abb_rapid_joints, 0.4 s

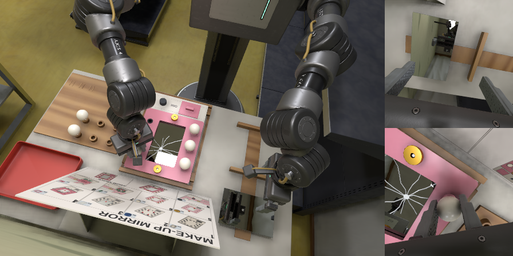R joints 101 19 -119 68 -70 19 97, 637 -243 56, 0 0 -100, 67 -74 0, 35. L joints 105 -9 -146 29 -70 57 -143, 698 147 145, 0 -1 -100, -100 9 0, 110. Torso joints 659. Base. Camera 899 -81 767, -48 0 -88, -18 98 10
T_ROB_R: MoveAbsJ [101.4,19.0,-119.0,67.9,-70.2,19.4,97.4], vmax, fine, tool0;
T_ROB_R: g_MoveTo 34.8;
T_ROB_L: MoveAbsJ [104.6,-9.3,-145.8,28.9,-70.0,57.5,-143.5], vmax, fine, tool0;
T_ROB_L: g_MoveTo 110.0;
Set_torso [658.8];
Set_base [0.0,0.0,0.0];

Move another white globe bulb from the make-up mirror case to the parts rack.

T_ROB_R: MoveAbsJ [101.7,19.0,-119.0,67.8,-70.5,19.6,97.2], vmax, fine, tool0;
T_ROB_R: g_MoveTo 29.2;
T_ROB_L: MoveAbsJ [104.6,-9.3,-145.7,28.9,-70.1,57.3,-143.5], vmax, fine, tool0;
